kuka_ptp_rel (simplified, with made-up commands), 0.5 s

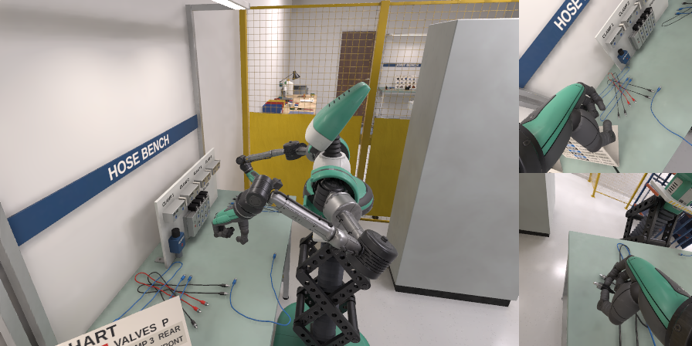R joints 71 53 -83 51 -85 111 33, 404 -474 57, -10 -18 -98, -86 51 0, 0, tips 18 36 105, 19 56 107, 7 44 64, -9 41 57, -21 41 52. L joints 103 115 -68 111 114 -87 -23, 290 482 380, 0 0 -100, -91 42 0, 10, tips 17 -29 107, 18 -65 108, 6 -44 74, -10 -40 66, -21 -39 60. Torso joints 337. Base. Camera 81 1137 886, 18 -90 -40, -98 -20 -1

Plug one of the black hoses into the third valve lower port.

R: PTP_REL {A1 1.40, A2 0.65, A3 0.22, A4 2.96, A5 -0.44, A6 0.83, A7 3.07}
R: SET_middle({middle_x 0.0, middle_y 0.9, middle_z -0.9})
R: SET_ring({ring_x -0.3, ring_y 3.0, ring_z -1.6})
R: SET_little({little_x -0.5, little_y 1.2, little_z -1.4})
L: PTP_REL {A1 0.00, A2 0.03, A3 -0.02, A4 -0.03, A5 0.02, A6 0.00, A7 -0.06}
L: GRIP(9.7)
